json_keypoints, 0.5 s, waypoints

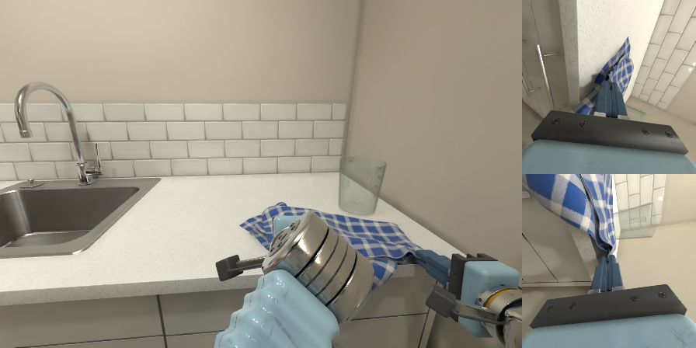R 313 412 934, 7 98 -17, 1 17 99, 3. L 52 449 954, 4 87 -50, 3 50 87, 3. Camera -21 94 1201, 9 95 -29, 100 -9 0
{"right": {"points": [303.9, 293.8, 954.0, 312.5, 409.9, 922.7, 312.8, 413.7, 945.0]}, "left": {"points": [46.5, 345.3, 1014.1, 52.2, 454.9, 964.2, 51.5, 443.6, 944.5]}}

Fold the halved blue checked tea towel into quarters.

{"right": {"points": [306.5, 286.7, 949.2, 314.3, 401.3, 912.9, 314.5, 405.7, 932.6]}, "left": {"points": [46.9, 330.8, 1005.9, 50.6, 437.9, 950.9, 50.2, 427.3, 933.9]}}
